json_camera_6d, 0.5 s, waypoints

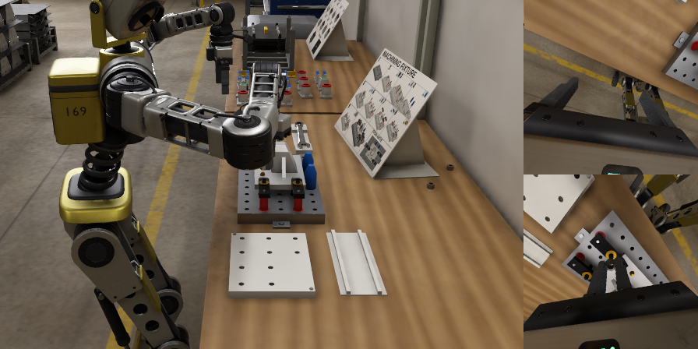R 6 -27 1431, -2 91 41, -88 -21 43, 16. L -119 -270 1841, -2 91 41, 21 40 -89, 110. Base. Camera 690, 2 -91 -41
{"right": {"position": [0.006, -0.027, 1.431], "rotation": [-0.477, 0.350, -0.806, -0.878, -0.210, 0.429], "gripper": 0.016}, "left": {"position": [-0.119, -0.270, 1.841], "rotation": [0.978, -0.070, 0.197, 0.208, 0.403, -0.891], "gripper": 0.110}, "base": [0.000, 0.000, 0.000]}

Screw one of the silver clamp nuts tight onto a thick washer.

{"right": {"position": [0.006, -0.014, 1.437], "rotation": [-0.480, 0.351, -0.804, -0.877, -0.211, 0.431], "gripper": 0.000}, "left": {"position": [-0.119, -0.269, 1.841], "rotation": [0.978, -0.070, 0.197, 0.208, 0.404, -0.891], "gripper": 0.110}, "base": [0.000, 0.000, 0.000]}
